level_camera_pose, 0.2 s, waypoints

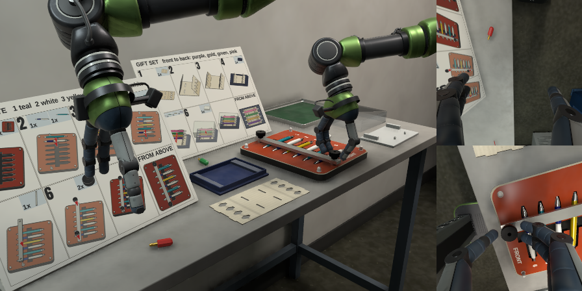R 292 387 1014, -3 100 4, -57 -5 82, 37, tips 0 -27 146, 12 27 146, -12 26 147. L -151 262 562, 0 100 0, 57 -1 -82, 126, tips 0 75 145, 12 -74 147, -12 -74 147. Base. Camera 449, 0 34 94, 100 1 0
R573597503497600504443495582037t500500500i500500500m500500500 L462566390500600500557499418126t500500500i500500500m500500500 B500500500

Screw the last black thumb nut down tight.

R574597503496600502407496536037i500501500 L462565391500600500556500417126 B501500500
